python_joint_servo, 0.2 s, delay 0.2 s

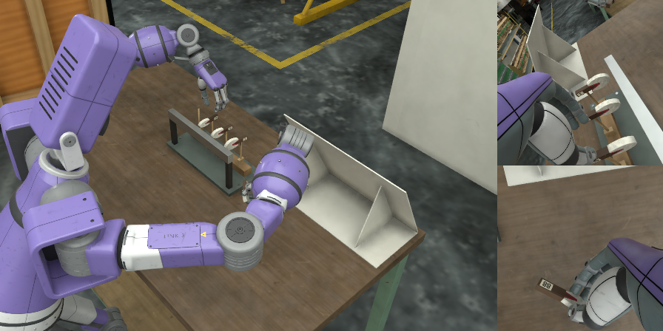R joints 116 29 -80 74 107 -104 78, 491 -76 195, -73 41 -55, 48 -26 -84, 10, tips 15 34 124, 23 59 125, 7 59 124, -10 43 55. L joints 115 60 -77 70 117 -79 -58, 562 328 199, 2 -1 -100, -40 92 -2, 31, tips 15 -24 125, 23 -70 125, 7 -70 125, -10 -41 66. Torso joints 428. Base. Camera 51 -948 1173, 33 67 -67, 90 -44 2
right.servo_j([2.023, 0.510, -1.399, 1.290, 1.860, -1.813, 1.354])
right.gripper.move(0.010)
right.move_thumb(0.015, 0.034, 0.124)
right.move_index(0.023, 0.059, 0.125)
right.move_middle(0.007, 0.059, 0.124)
right.move_ring(-0.010, 0.043, 0.055)
left.servo_j([2.000, 1.048, -1.349, 1.220, 2.036, -1.375, -1.005])
left.gripper.move(0.031)
left.move_thumb(0.015, -0.024, 0.125)
left.move_index(0.023, -0.070, 0.125)
left.move_middle(0.007, -0.070, 0.125)
left.move_ring(-0.010, -0.041, 0.066)
torso.move(0.428)
base.move(0.000, 0.000, 0.000)

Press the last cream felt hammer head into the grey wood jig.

right.servo_j([1.999, 0.542, -1.382, 1.332, 1.987, -1.738, 1.576])
right.gripper.move(0.000)
right.move_thumb(0.017, 0.051, 0.118)
right.move_index(0.022, 0.050, 0.121)
right.move_middle(0.006, 0.052, 0.121)
left.servo_j([2.059, 1.022, -1.326, 1.390, 2.006, -1.380, -0.814])
left.move_thumb(0.015, -0.025, 0.125)
left.move_index(0.023, -0.069, 0.125)
left.move_middle(0.007, -0.069, 0.125)
